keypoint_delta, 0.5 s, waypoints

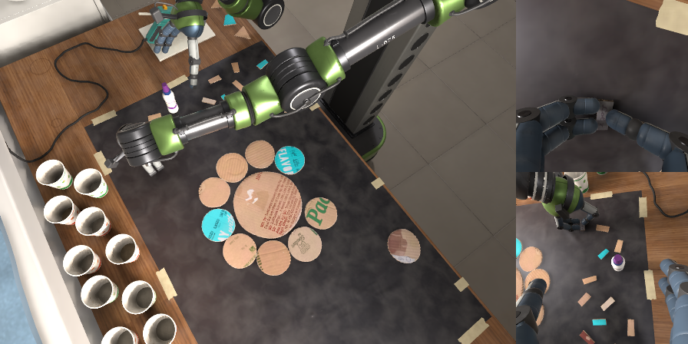R -178 647 541, -34 85 -39, -61 11 78, 126, tips 0 -75 145, 12 74 146, -12 74 146. L -276 828 363, -3 100 2, -66 -4 75, 7, tips 0 13 128, 12 -11 130, -12 -11 130. Camera 831, 3 93 38, 100 -3 0

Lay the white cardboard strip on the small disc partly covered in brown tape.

R500500501500499499500499499t500500500i500500500m500500500 L500373501503500497497500503t500499500i500501500m500500500
